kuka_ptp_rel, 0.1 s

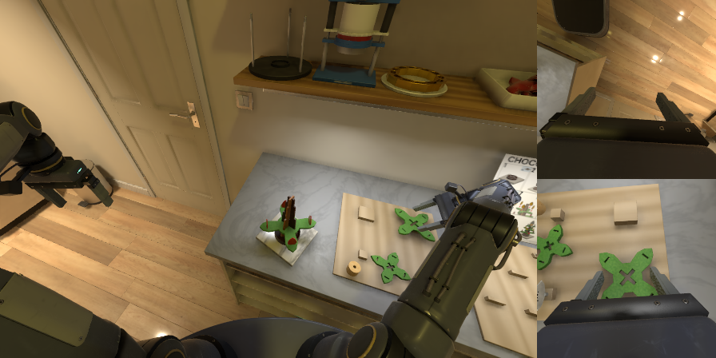R joints 43 61 -29 32 42 97 49, 481 -577 930, 18 55 -82, 95 -31 0, 83. L joints 4 11 -25 78 -13 82 -28, 400 462 1164, 0 0 -100, 0 100 0, 110. Torso joints 568. Base. Camera 54 -3 1584, 70 -2 -71, -3 -100 0

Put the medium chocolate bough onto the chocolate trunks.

R: PTP_REL {A1 -0.03, A2 0.29, A3 -0.03, A4 -0.17, A5 -0.15, A6 -0.18, A7 -0.18}
R: GRIP(79.7)
